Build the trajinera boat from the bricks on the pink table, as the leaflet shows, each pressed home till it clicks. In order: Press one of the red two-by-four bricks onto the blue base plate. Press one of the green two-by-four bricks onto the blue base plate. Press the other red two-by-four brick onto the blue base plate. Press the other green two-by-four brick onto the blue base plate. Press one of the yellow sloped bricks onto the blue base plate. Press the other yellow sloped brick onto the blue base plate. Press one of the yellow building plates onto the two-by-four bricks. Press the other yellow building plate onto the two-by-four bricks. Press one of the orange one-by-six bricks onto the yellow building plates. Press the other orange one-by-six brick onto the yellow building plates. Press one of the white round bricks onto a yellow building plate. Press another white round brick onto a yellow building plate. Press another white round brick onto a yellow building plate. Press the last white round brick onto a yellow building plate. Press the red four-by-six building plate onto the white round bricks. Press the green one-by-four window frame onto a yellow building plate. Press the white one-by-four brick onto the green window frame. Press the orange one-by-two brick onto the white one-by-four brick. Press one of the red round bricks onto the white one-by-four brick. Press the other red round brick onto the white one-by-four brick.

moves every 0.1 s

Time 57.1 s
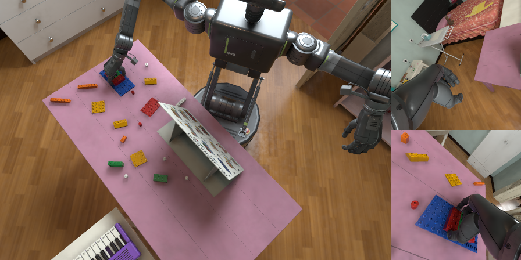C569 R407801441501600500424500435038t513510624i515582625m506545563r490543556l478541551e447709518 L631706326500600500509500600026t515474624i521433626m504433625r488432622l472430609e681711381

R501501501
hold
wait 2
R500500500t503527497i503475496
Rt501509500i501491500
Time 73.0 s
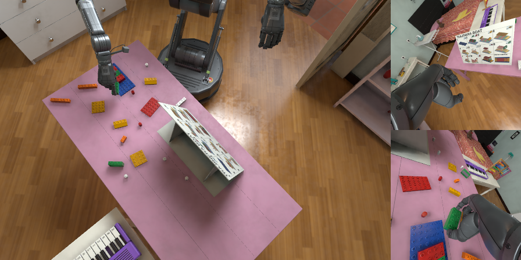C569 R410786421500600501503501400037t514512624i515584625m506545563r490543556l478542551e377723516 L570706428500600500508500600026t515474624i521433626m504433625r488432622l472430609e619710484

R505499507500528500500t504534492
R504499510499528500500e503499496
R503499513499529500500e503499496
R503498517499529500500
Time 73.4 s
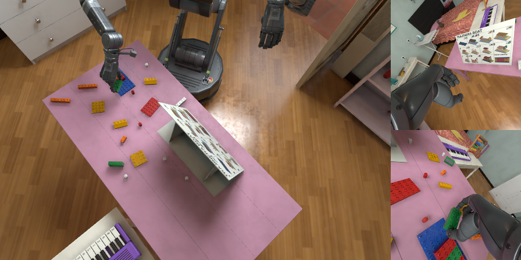C569 R411786425500600500465500406037t515512625i515584625m506545563r490543556l478542551e378723515 L570706428500600500508500600026t515474624i521433626m504433625r488432622l472430609e619710484

R503500520500528500500
R503501521500527500500
R503503521501525500500
R503508519501520500500
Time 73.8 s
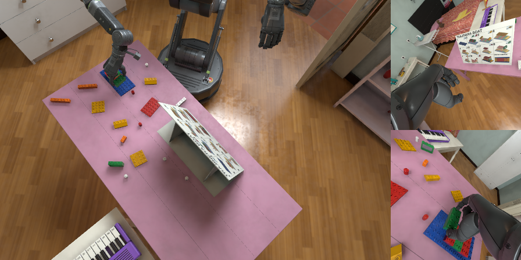C569 R413787433500600499434500425037t515512625i515584625m506545563r490543556l478542551e379725513 L570706428500600500508500600026t515474624i521433626m504433625r488432622l472430609e619710484

R502514515501514500500
R501515509500507500500e503505497
R500511504
R500506502
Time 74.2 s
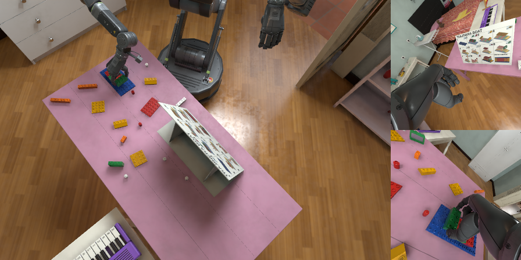C569 R413792435500600499427500431037t515512625i515584625m506545563r490543556l478542551e380728512 L570706428500600501508500600026t515474624i521433626m504433625r488432622l472430609e619711484

R500503501
hold
hold
Rt502534492
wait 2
R499502501500501500500
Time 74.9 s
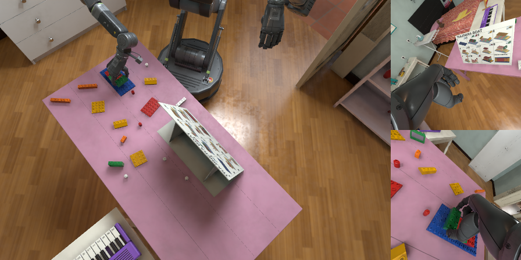C569 R413793435500600500428500431037t515512625i515584625m506545563r490543556l478542551e381728512 L570706428500600500508500600026t515474624i521433626m504433625r488432622l472430609e619711484

R499505501
R499509501
R498510501
R498510502
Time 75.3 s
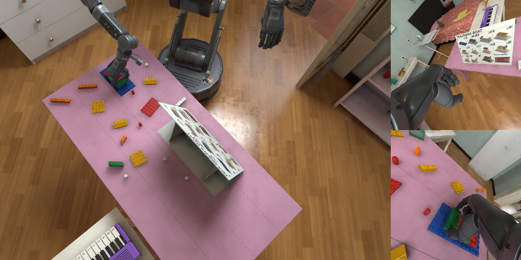C569 R413796435500600500427500432037t515512625i515584625m506545563r490543556l478542551e381730512 L570706428500600500508500600026t515474624i521433626m504433625r488432622l472430609e619711484

R498508502
R499506502
R499503502
R499502502
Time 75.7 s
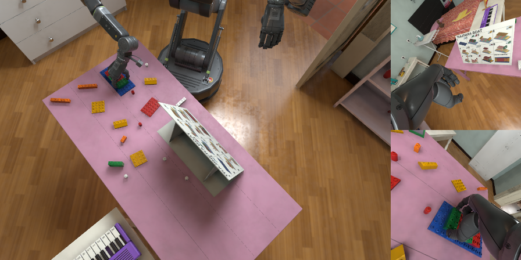C569 R413799436500600500427500432037t515512625i515584625m506545563r490543556l478542551e381731512 L570706428500600500508500600026t515474624i521433626m504433625r488432622l472430609e619711484

R499501502
R499501501
hold
hold
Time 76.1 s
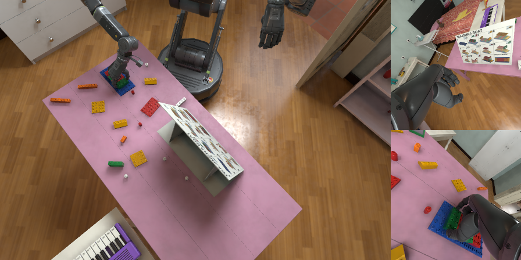C569 R413799436500600500427500432037t515512625i515584625m506545563r490543556l478542551e381732513 L570706428500600500508500600026t515474624i521433626m504433625r488432622l472430609e619710484

R499503501t501534492i504465493
R499505501
R498508502
R498512502
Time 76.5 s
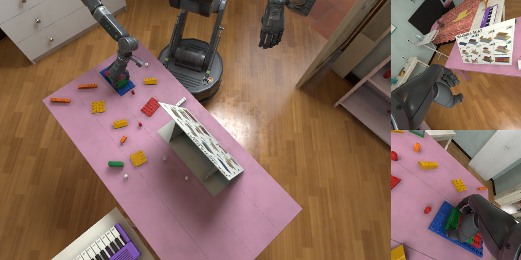C569 R413800436500600499427499432037t515512624i515584625m506545563r490543556l478542551e382732513 L570706428499600500508500600026t515474624i521433626m504433625r488432622l472430609e619710484

R498513503
R497514503
R497512502503500498500
R497512502504500497500
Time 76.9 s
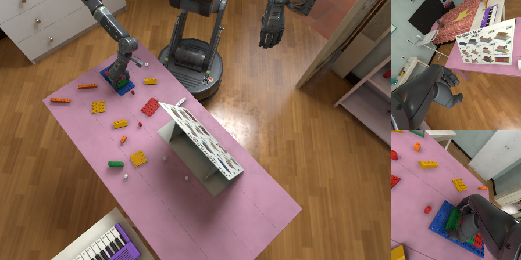C569 R413801436501600499427500432037t515512624i515584625m506545563r490543556l478542551e382733513 L570706428499600500508500600026t515474624i521433626m504433625r488432622l472430609e619710484

R498511502504500497500
R498510503502500499500
R499506503500500501500
R500502503499499503500
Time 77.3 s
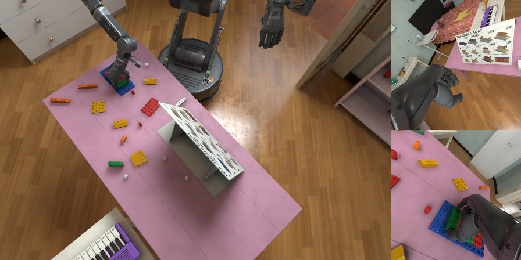C569 R413801436502600500427502432037t515512624i515584625m506545563r490543556l478542551e381733513 L570706428499600500508500600026t515474624i521433626m504433625r488432622l472430609e619711484

R499501502499500502500
hold
hold
R499500502t501526495i502474496
R499499502t500509500i500491500
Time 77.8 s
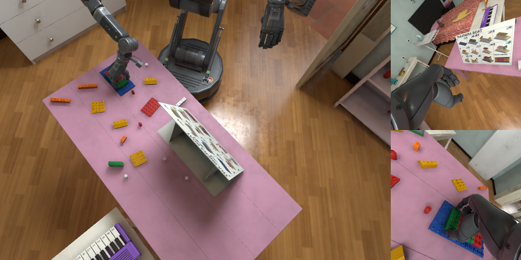C569 R413800436500600500427500432038t515512624i515584625m506545563r490543556l478542551e381733513 L570706428500600500508500600026t515474624i521433626m504433625r488432622l472430609e619711484

Rt500499500i500501500
Rt500499500i500501500
Rt500499500i500501500
Rt500498500i500502500
Rt500494500i500505500m500500502r500499501l500499501
Rt500489500i500511500m500499505r500499502l500500503
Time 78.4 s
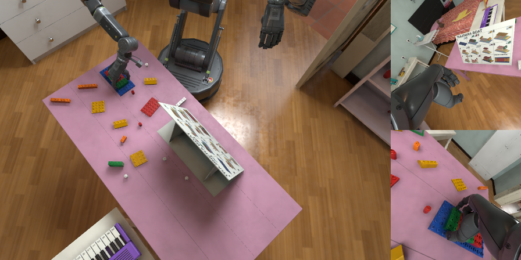C569 R412800436500600500427500432047t515505624i515590626m506545564r490542556l478542552e381733513 L570706428500600500508500600026t515474624i521433626m504433625r488432622l472430609e619711484

Ri500508500m500498507r500498506l500499504
Rt500495500i500503500m500499507r500499504l501498506
R500493501m500500506r500497504e499493499
R500485501500499500500i500499500r500498503l500500502
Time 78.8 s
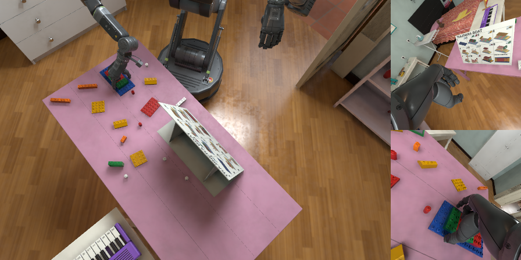C569 R413799436500600500427500432056t515498624i515595626m506543573r490540562l478540558e381732513 L570706428500600500508500600026t515474624i521433626m504433625r488432622l472430609e619710484

R503475496500494500500r500499503l500500502
R508469490500486500500m500500501
R515472484500479500500
R519481482500474500500r500501501l501499501
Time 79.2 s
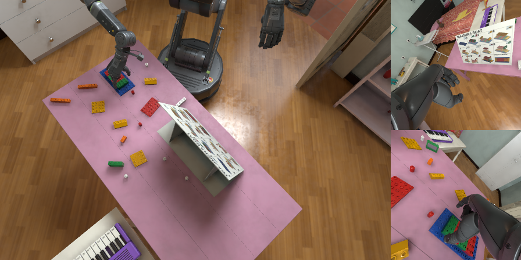C569 R417789431500600500443500418056t515498625i515595626m506544574r490539565l478540559e380726512 L570706428500600500508500600026t515474624i521433626m504433625r488432622l472430609e619710484

R522490483500471500500r500501501e502492495
R523495485500470500500r500501501e502493496
R523498488500470500500e502495496
R524499491499471499500e503497496
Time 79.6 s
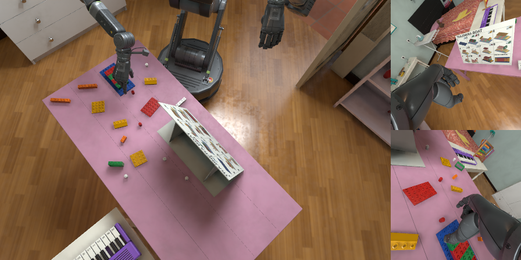C569 R426787425499600500480500402056t515498625i515595626m506544574r490540566l479539560e381724510 L570706428500600500508500600026t515474624i521433626m504433625r488432622l472430609e619711484

R524499494499471499500
R524498496499471499500
R523499499500470500500
R522499501500470500500
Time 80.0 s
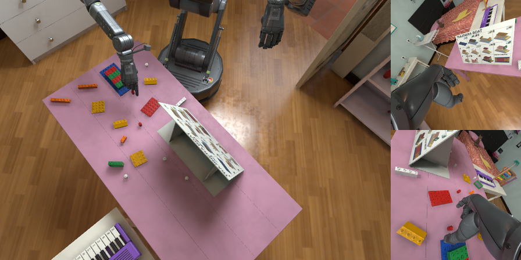C569 R436787424500600500521500402056t515498625i515595626m506544574r490540566l479539560e383723509 L570706428500600500508500600026t515474624i521433626m504433625r488432622l472430609e619710484

R521499504500470500500
R520499506500471499500
R518499509499471500500
R517499511499470500500
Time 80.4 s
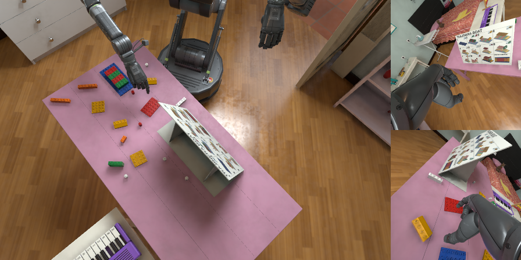C569 R444787426500600500557500418056t515498625i515595626m506544574r490540566l479539560e384723507 L570706428500600500508500600026t515474624i521433626m504433625r488432622l472430609e619710484

R515499513500470500500
R513499514500470500500e505507496
R510499516500470500500e505507496
R508499517500470499500e505508497
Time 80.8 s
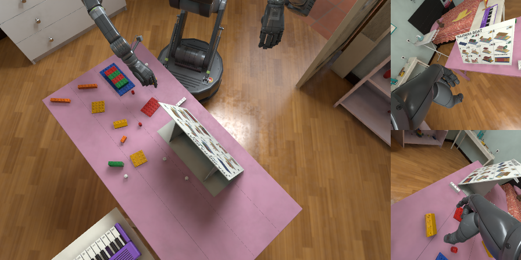C569 R449787431500600500586500448056t515498625i515595626m506544574r490540566l479539560e386726506 L570706428500600500508500600026t515474624i521433626m504433625r488432622l472430609e619710484

R505499518500470499500
R503499519500471500500
R500499519500471500500
R498500519500472500500
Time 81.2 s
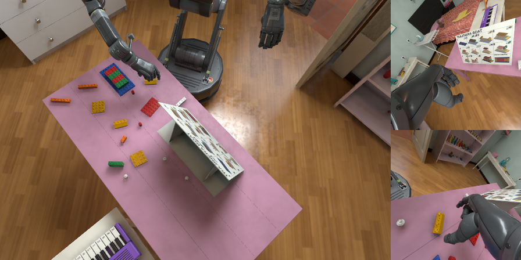C569 R450787438500600500599500486056t515498625i515595626m506544574r490540566l479539560e387729505 L570706428500600500508500600026t515474624i521433626m504433625r488432622l472430609e619710484

R497503516500476500500
R496506513500481500500
R497509509500488500500
R498510504500494500500
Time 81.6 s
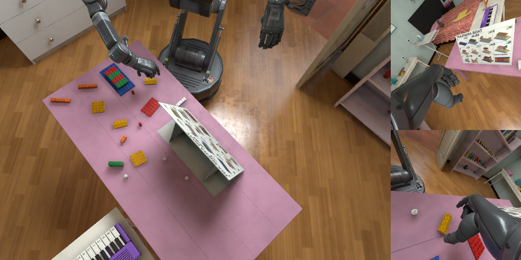C569 R449790443500600500600500509056t515498625i515595626m506544574r490540566l479539560e389732505 L570706428500600500508500600026t515474624i521433626m504433625r488432622l472430609e619710484

R499508501
R499505501
hold
hold
hold
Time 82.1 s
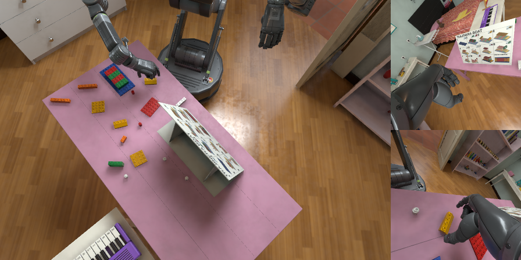C569 R449792443500600500600500510056t515498625i515595626m506544574r490540566l479539560e390733504 L570706428500600500508500600026t515474624i521433626m504433625r488432622l472430609e619710484

R500504500500501500500e501499498
R500510499500502500500
R499516499
R499518499500501500500
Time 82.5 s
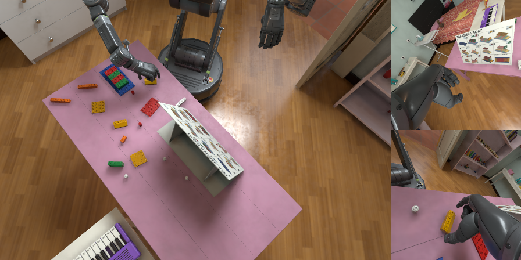C569 R449797442500600500600500508056t515498625i515595626m506544574r490540566l479539560e390735504 L570706428500600500508500600026t515474624i521433626m504433625r488432622l472430609e619711484

R499516500
R500512501
R500507502
R500503501
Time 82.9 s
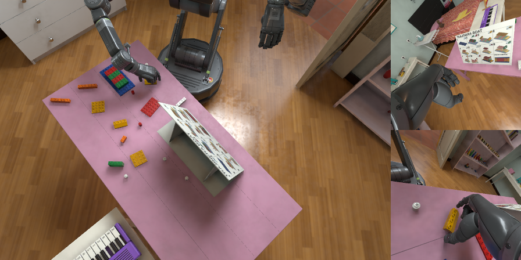C569 R449802442500600500600500508056t515498625i515595626m506544574r490540566l479539560e392738504 L570706428500600500508500600026t515474624i521433626m504433625r488432622l472430609e619711484

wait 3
Rt500504500i500496500
R499499501
Rt500504500i500496500
Rt500504500i500496500
Rt500504500i500496500
Rt500504500i500496500
Rt500504500i500496500
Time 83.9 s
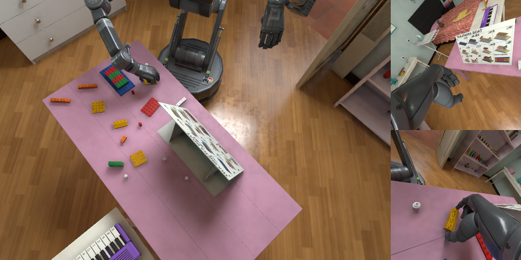C569 R449802442500600500600500508044t515506625i515586626m506544574r490540566l479539560e392738504 L570706428500600500508500600026t515474624i521433626m504433625r488432622l472430609e619711484

Rt500504500i500496500
Rt500504500i500496500
Rt500499500i500501500
Rt500511499i501488499m500500499r500500499l500500499
Rt501524497i502476497m500500497r500500497l501500497
Rt502534494i503467493
Rt502532494m500500497r500500497l501500497
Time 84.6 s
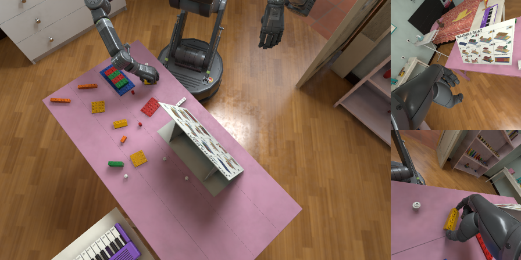C569 R449802442500600500600500508038t515510624i515582625m506544572r490540563l479539558e392738504 L570706428500600500508500600026t515474624i521433626m504433625r488432622l472430609e619711484

R500496501t503535493i504466492m500500497r500500497l501500497
R500491501t502535493m500500497
R499481501t502534493m500500497r500500497l500500498
R499472501m500500497l500500498e495484499
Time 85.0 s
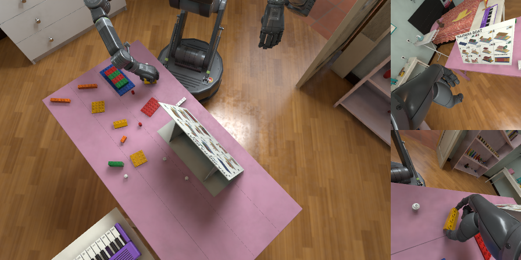C569 R449799442500600500600500508037t515511624i516583625m506544568r490540560l479539555e391736504 L570706428500600500508500600026t515474624i521433626m504433625r488432622l472430609e619711484

R500473501t503534493m500500497r500501497l500500498
R500485501
Rm500500497l500501498
R499498501
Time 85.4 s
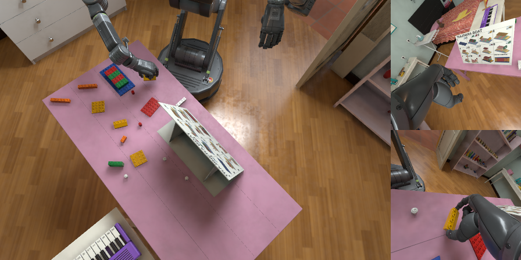C569 R449792442500600500600500508037t515511624i516583625m506544565r490541557l479539552e390732504 L570706428500600500508500600026t515474624i521433626m504433625r488432622l472430609e619710484

Rm500501498r499501499l500501499
R499497501
R499492501
R499483501t504534493r500502499l500501499
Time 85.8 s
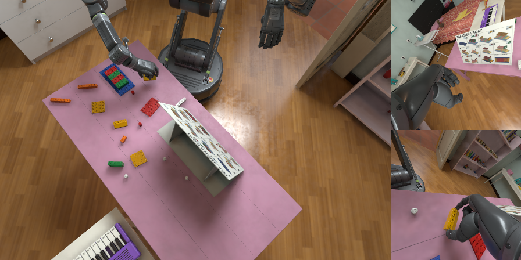C569 R449791442500600500600500508038t515511624i516583625m506545563r490541557l478540551e390732504 L570706428500600500508500600026t515474624i521433626m504433625r488432622l472430609e619710484

R499469501
R499458501500501500500
R498449501e494474500
R497446501500501500500e495471500
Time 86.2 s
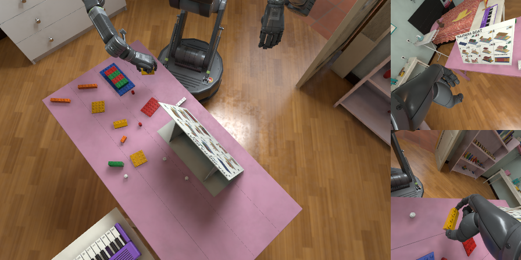C569 R448776442500600500600500507038t516511625i516583625m506545563r490543556l478541551e388725504 L570706428500600500508500600026t515474624i521433626m504433625r488432622l472430609e619710484

R495444501500502500500
R494444501500503500500
R492445501500504500500
R491445501501504500500e498473502
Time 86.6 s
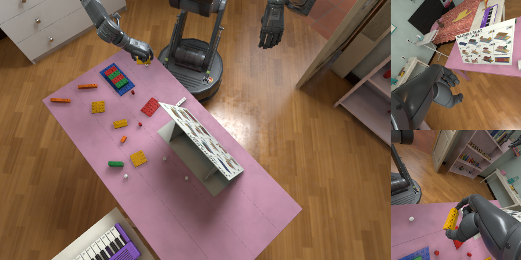C569 R446754442500600500600500503038t516511625i516583625m506545563r490543556l478541551e386715505 L570706428500600500508500600026t515474624i521433626m504433625r488432622l472430609e619710484

R488446501501505500500e498471503
R485447501500507500500
R481447501500509500500
R477449502500510500500
